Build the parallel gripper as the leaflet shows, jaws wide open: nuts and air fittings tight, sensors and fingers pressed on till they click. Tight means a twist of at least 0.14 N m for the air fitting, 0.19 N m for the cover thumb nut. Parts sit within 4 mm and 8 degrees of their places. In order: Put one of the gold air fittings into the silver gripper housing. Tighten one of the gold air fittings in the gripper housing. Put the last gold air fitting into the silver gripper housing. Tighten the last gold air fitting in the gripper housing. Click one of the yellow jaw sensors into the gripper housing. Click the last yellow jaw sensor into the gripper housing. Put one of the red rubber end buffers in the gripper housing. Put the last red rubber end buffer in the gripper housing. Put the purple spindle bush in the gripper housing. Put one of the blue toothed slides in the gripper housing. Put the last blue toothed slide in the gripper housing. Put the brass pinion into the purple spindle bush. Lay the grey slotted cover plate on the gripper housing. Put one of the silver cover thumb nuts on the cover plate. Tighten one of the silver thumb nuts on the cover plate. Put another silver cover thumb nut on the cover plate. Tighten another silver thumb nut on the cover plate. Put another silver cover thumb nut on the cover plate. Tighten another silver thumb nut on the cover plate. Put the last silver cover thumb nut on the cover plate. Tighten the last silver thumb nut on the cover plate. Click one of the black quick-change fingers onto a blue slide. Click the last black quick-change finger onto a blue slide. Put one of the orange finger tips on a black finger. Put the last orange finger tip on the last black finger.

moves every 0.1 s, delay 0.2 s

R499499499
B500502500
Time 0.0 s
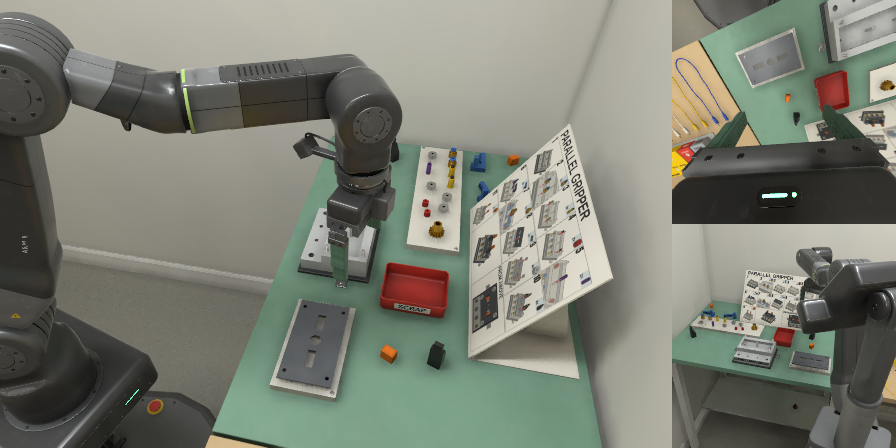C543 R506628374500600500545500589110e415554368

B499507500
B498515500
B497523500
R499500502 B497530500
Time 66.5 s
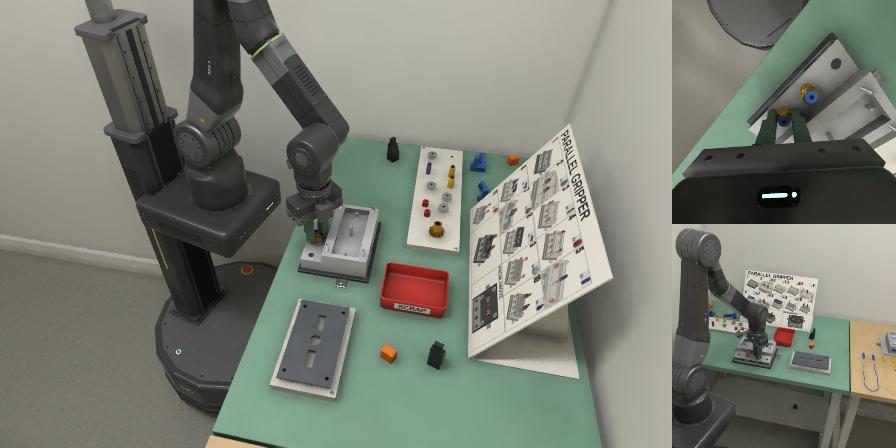C543 R487683436501600500586500551020e450550477

R499500502501554500500
R499500502501554500500
R499500502501553500500
R500500502501553500500
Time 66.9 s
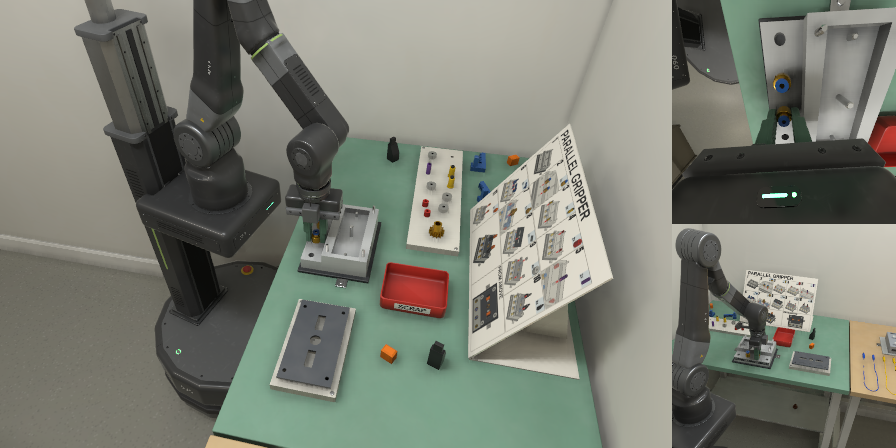C543 R486683436500600500596500473020e450550477

R500500502501554500500
R500500501500498500500
hold
hold
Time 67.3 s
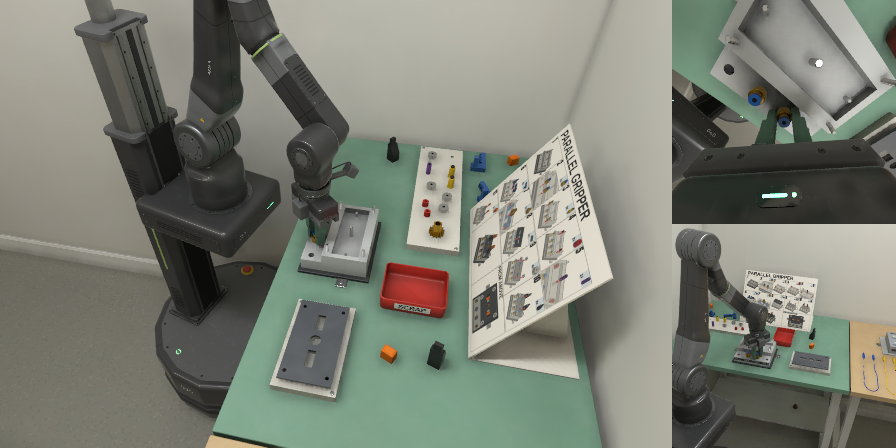C543 R487683437500600500556500417020e450550477

hold
hold
R498500500499511500500
R498500500499523500500
R498500500500525500500
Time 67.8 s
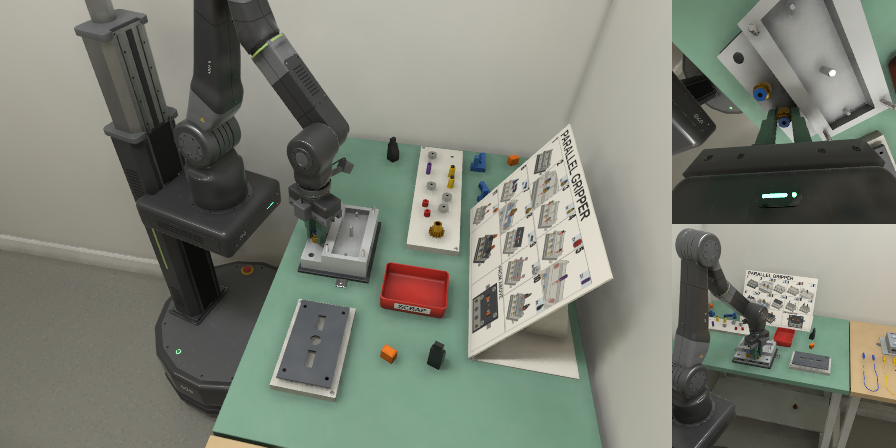C543 R487683437500600500573500432020e450550477

R498500500500520500514
R498500500500512500508
hold
R499500500500502500500
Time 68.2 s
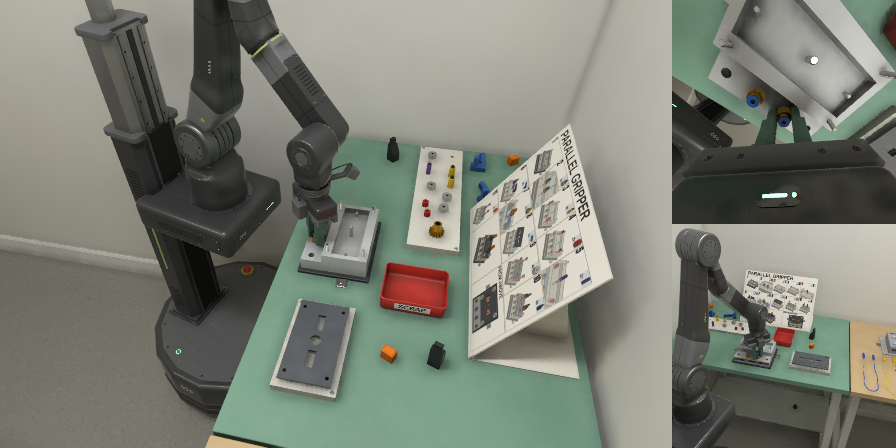C543 R486683436500600500549500413020e450550477

R500499500
hold
hold
hold
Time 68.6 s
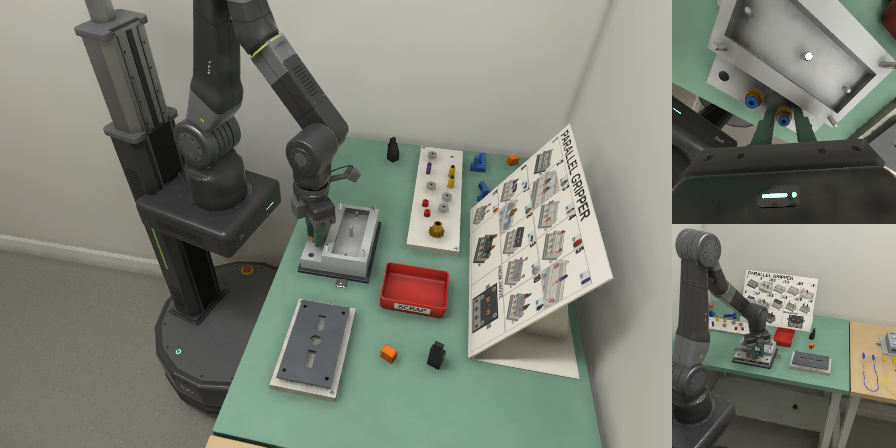C543 R486683436500600500545500411028e450550477

R500483500
R504467502500500500505
R519466511500497500500
R537475522500493500500
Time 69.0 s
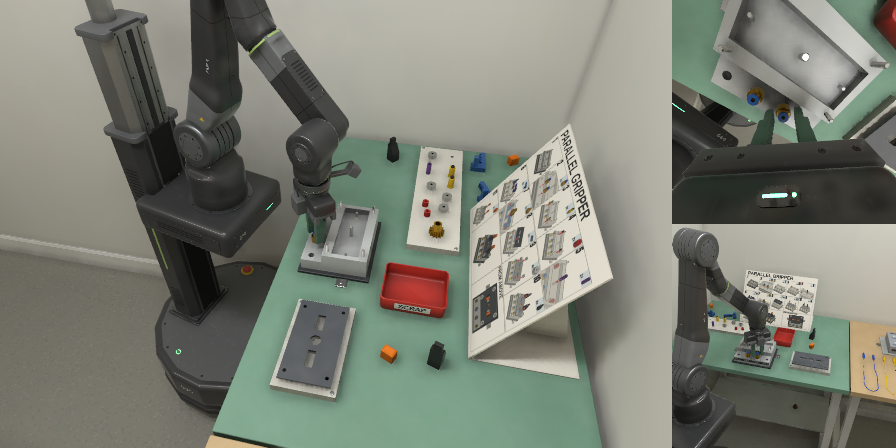C543 R487678436500600500545500411028e447549478

R548488530500490501500
R552497534500489500500
R554501535500488500500
R554501535501488500500
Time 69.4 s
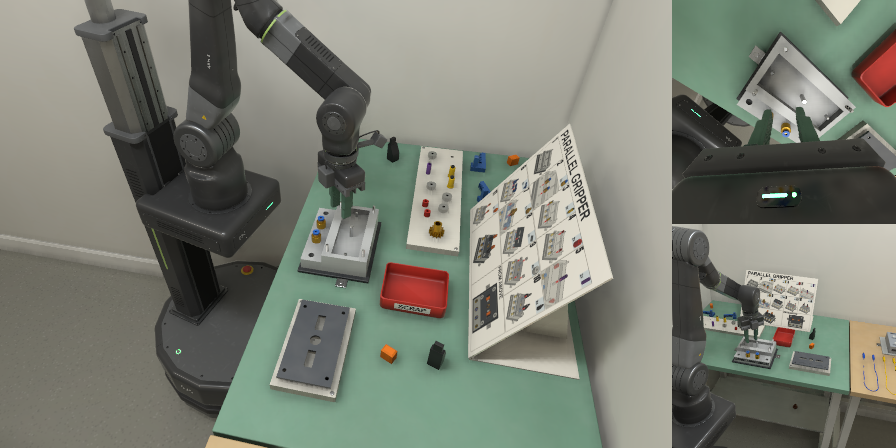C543 R503669446500600499555500416033e445548484

R555503534501487500500
R556503533501486499500
R557502535500486499500
R556502537500487499500
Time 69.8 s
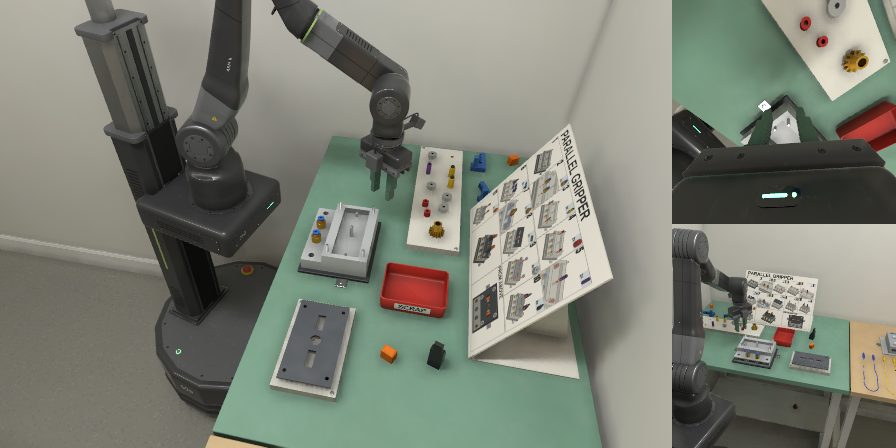C543 R527670461499600499569500428033e459551488

R554504536501487500500
R552505533501488500500
R551506532500489499500
R548506531500490499500
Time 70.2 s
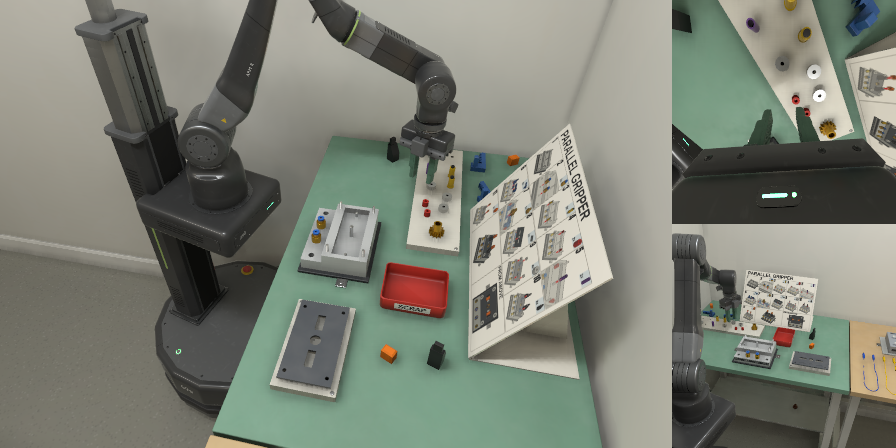C543 R551671477499600500582501443033e475559493

R537509524501493499500
R523512515501496499500
R510510507
R502505502
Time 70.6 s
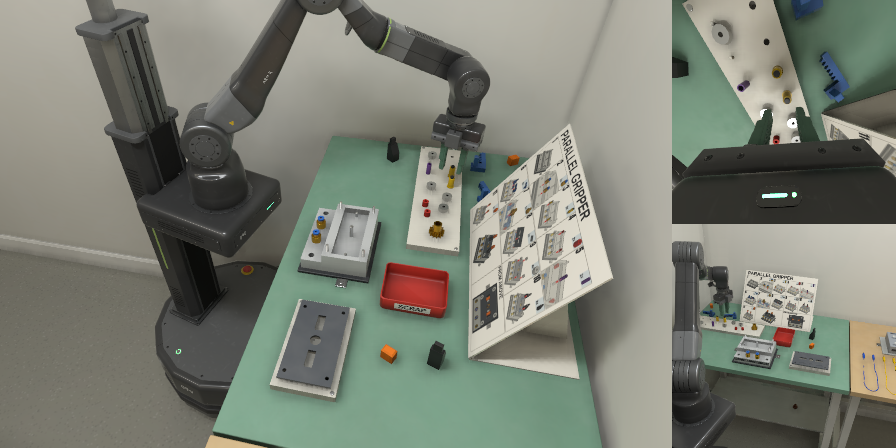C543 R569675489499600500589500454033e489569499

hold
R498500499500500500500
hold
hold
hold
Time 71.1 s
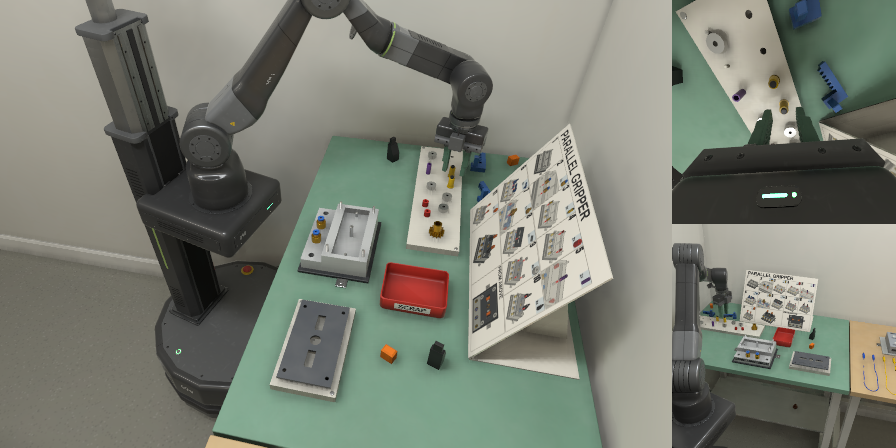C543 R571677490500600500589500454033e492571500

hold
R498499499
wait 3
R498510499
R498520498
R499521498
R498515498
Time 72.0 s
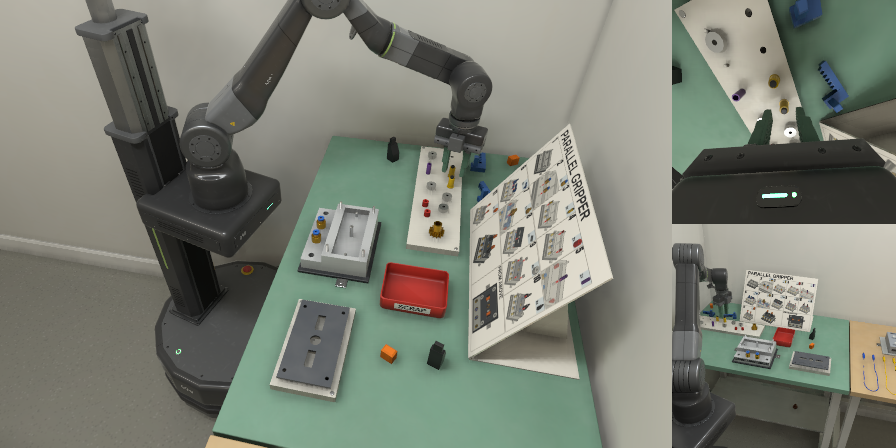C543 R570679490500600500589500454033e492572500

R498508499
hold
R499499500
R499499500500500500467
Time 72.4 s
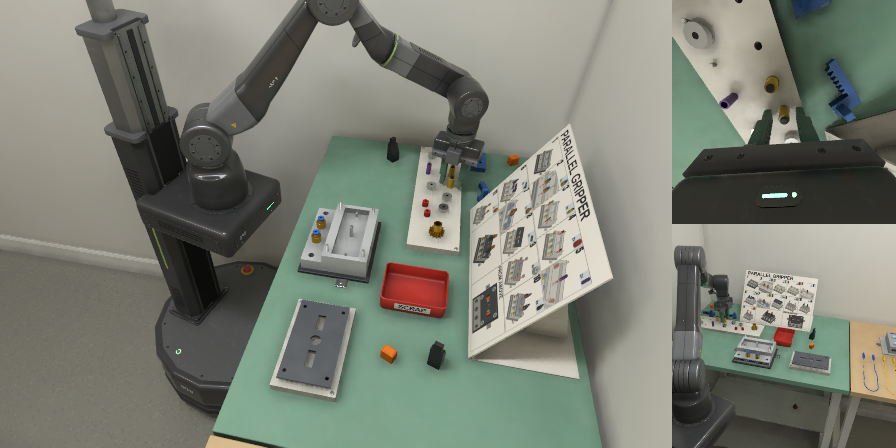C543 R570686489500600500589500454033e495574500

hold
hold
hold
hold
hold
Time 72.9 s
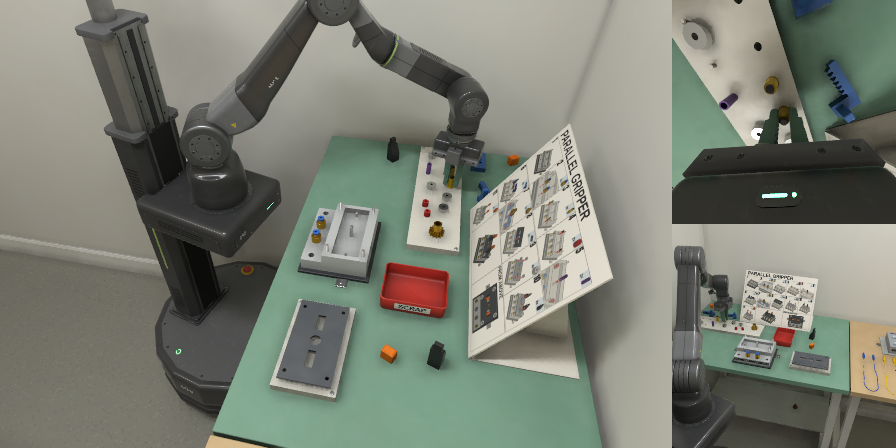C543 R570686489499600500589500454014e495574500

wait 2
R498488499
R495476498
R481468493500502499500
R465467488500503500500
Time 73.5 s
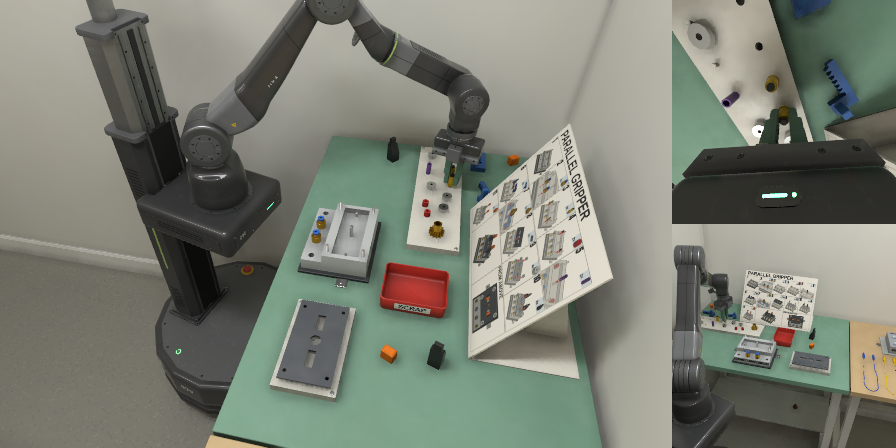C543 R570683489500600500589500454013e495574500

R451469483500504500500
R443475480500506500500
R440479478500507500500
R440481477500506501500
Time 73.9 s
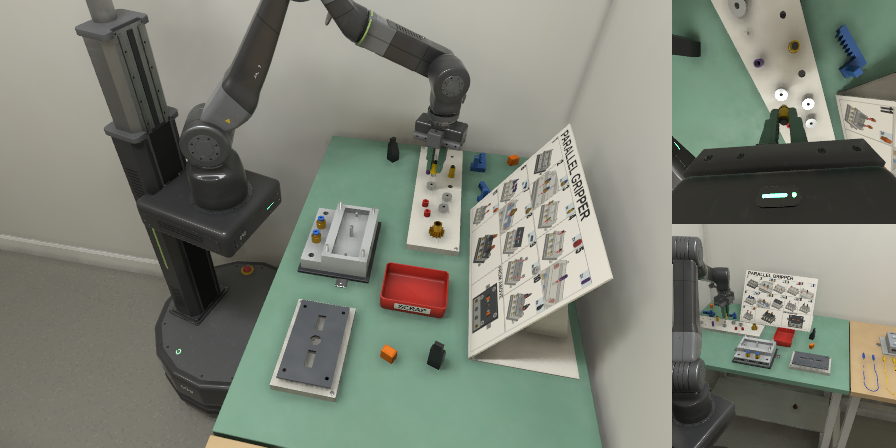C543 R554670483501600500587499450013e480562497

R440482477500507501500
R440482477500507501500
R440482477500507501500
R440483476500507501500
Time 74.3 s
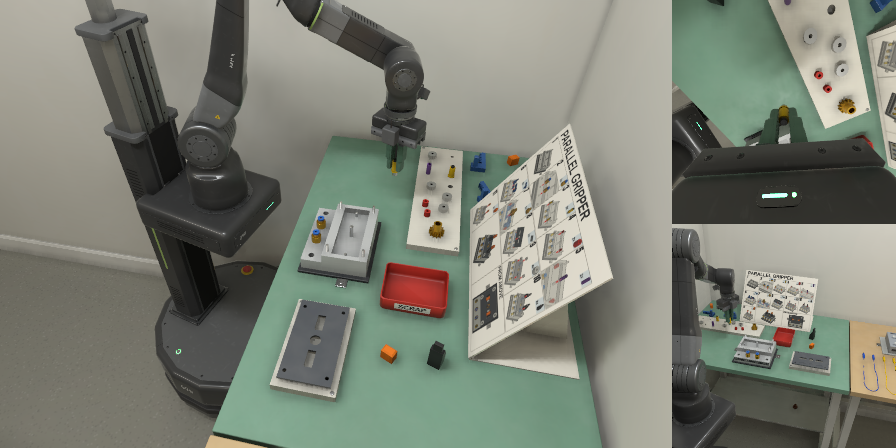C543 R528662473501600500581500441013e458551493

R440490477500507500500
R442502478500507501500
R455524483499506501500
R470542488499505501500
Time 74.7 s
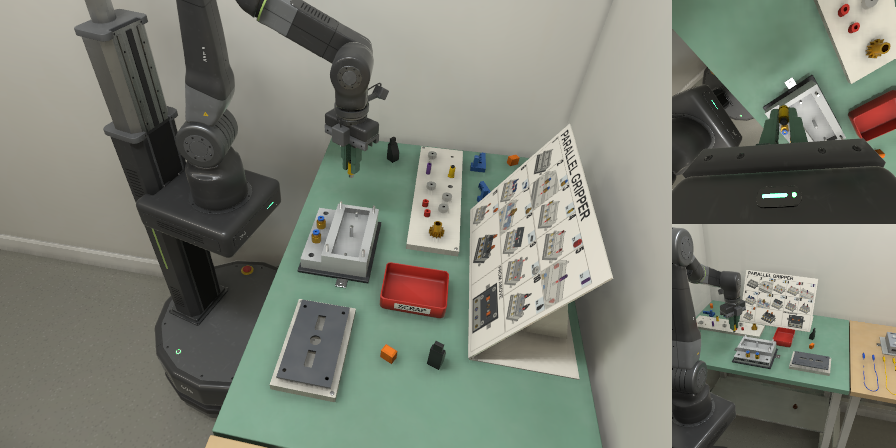C543 R503657464501600501574500433013e435545492

R485544494500503501500
R495534498500502500500
R498519499
R499507500
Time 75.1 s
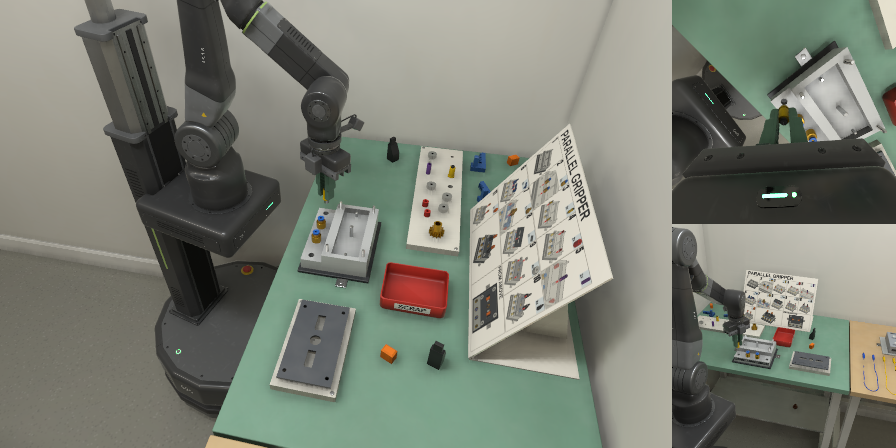C543 R492673459500600500570501428013e436545490

R499502500
R499502500
hold
hold
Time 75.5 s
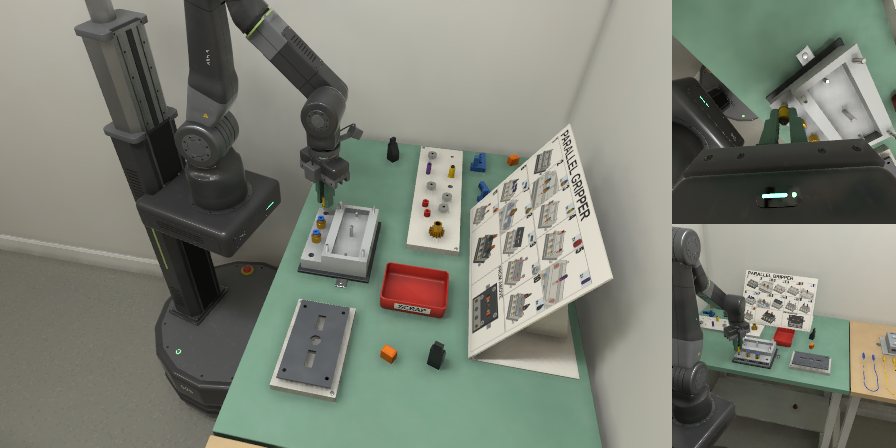C543 R491677459500600500570500428013e441546489

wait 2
R500500501
hold
R500500501
hold
R500500500
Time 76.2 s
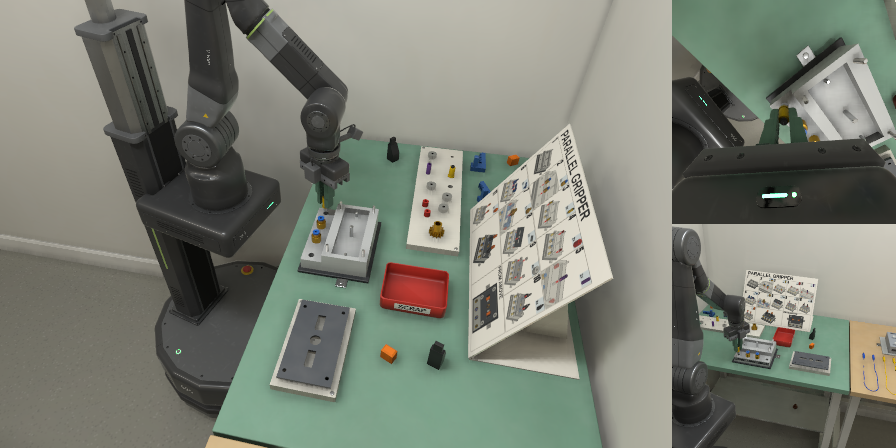C543 R491677459500600500569500428013e441546489

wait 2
R500502499
R499504498
R499505498
R499505500
R499506500
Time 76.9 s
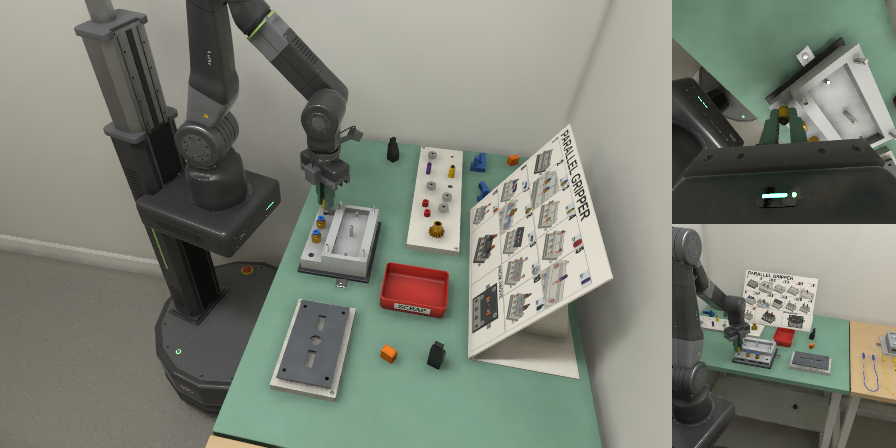C543 R491678459500600500569500428013e442547489

R499506500
R499505500
R499505501
R499506500
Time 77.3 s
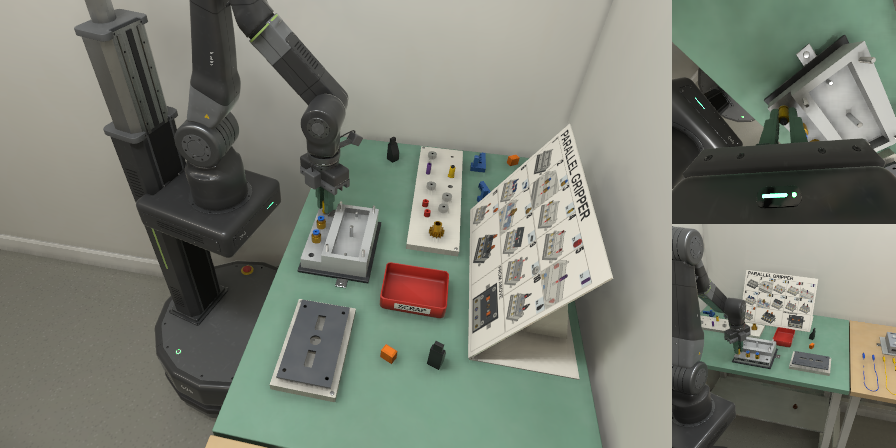C543 R491681459500600500569500428013e445547488

R499506500
R499507500
R500500500
hold
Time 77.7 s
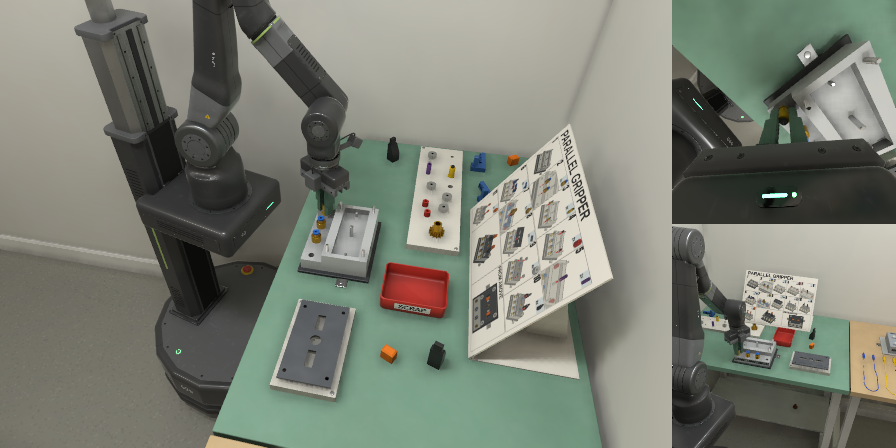C543 R491682459500600500570500428013e447547487

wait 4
R499500500500500500515
R499500500500500500509
hold
hold
hold
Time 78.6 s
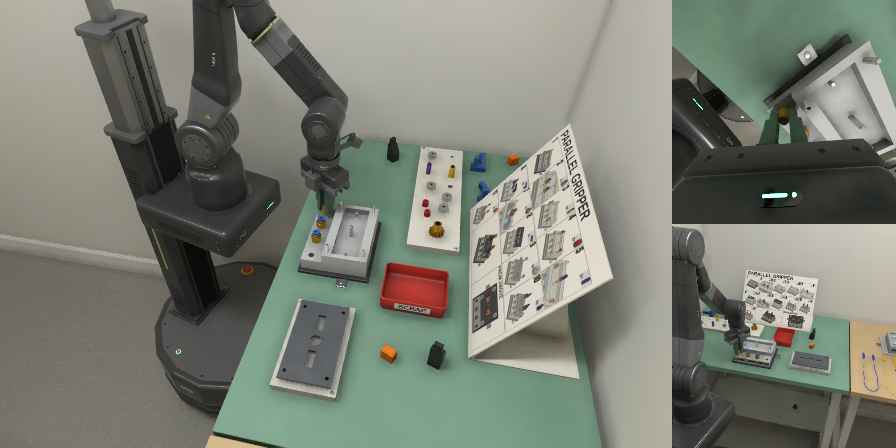C543 R491682459500600500570500428013e446548488

hold
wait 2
R500482500
R502465500
R511457507500497500500
